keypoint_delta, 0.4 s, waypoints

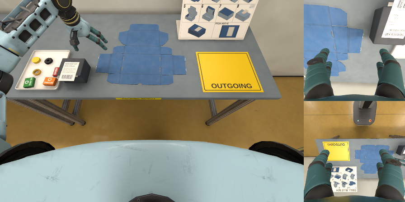R 200 84 246, 0 100 0, -100 0 0, 112, tips 19 -66 131, 19 66 131, -19 66 131, -19 -66 131. L -283 435 478, 2 98 17, -100 2 -2, 112, tips 19 66 131, 19 -66 131, -19 -66 131, -19 66 131. Base. Head 0 66. Camera 1418, 0 91 40, 100 0 0

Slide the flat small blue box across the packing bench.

R478537537429526517451457440 L496506498495497506495504493 B500500500
